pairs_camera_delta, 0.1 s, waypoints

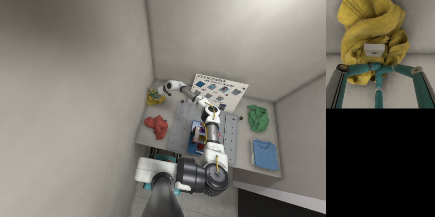R -106 -123 1214, -61 18 77, -58 56 -59, 1, tips 0 -5 199, -4 4 193, -10 0 196. Base. Camera 1910, 0 -40 -92

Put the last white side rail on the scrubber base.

position x=+5 y=+18 z=-8 rotation rx=-0.5 ry=+2.8 rz=-1.4 grip=-1 thumb thumb_x=+0 thumb_y=+9 thumb_z=-3 index index_x=+0 index_y=-7 index_z=-1 middle middle_x=+19 middle_y=-6 middle_z=-8 | base forward=+0 left=+1 turn_left=+0.0
